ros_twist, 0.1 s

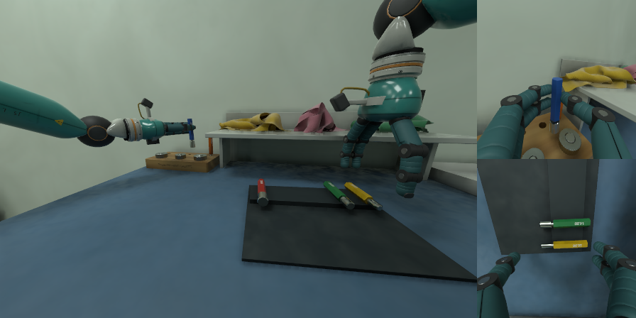R 531 -69 927, 0 0 -100, 95 32 0, 113, tips 0 -66 145, 12 64 146, -12 64 147. L 614 409 988, 93 -36 0, -36 -93 8, 8, tips 0 13 145, 12 -13 146, -12 -13 147. Base. Head 24 14. Camera 188 38 1017, 89 40 -25, 41 -91 0

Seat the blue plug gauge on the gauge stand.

right_twist: {linear: {x: 0.024, y: 0.000, z: -0.038}, angular: {x: 0.00, y: 0.00, z: 0.00}}
right_gripper: {position: 0.112}
right_thumb: {thumb_x: 0.000, thumb_y: 0.000, thumb_z: 0.000}
right_index: {index_x: 0.000, index_y: 0.000, index_z: 0.000}
right_middle: {middle_x: 0.000, middle_y: 0.000, middle_z: 0.000}
left_twist: {linear: {x: 0.109, y: 0.018, z: -0.057}, angular: {x: 0.13, y: -0.11, z: 0.14}}
left_gripper: {position: 0.000}
left_thumb: {thumb_x: 0.000, thumb_y: 0.000, thumb_z: 0.000}
left_index: {index_x: 0.000, index_y: 0.000, index_z: 0.000}
left_middle: {middle_x: 0.000, middle_y: 0.000, middle_z: 0.000}
cmd_vel: {linear: {x: 0.000, y: 0.000}, angular: {z: 0.00}}
head: {pan: 0.00, tilt: 0.00}
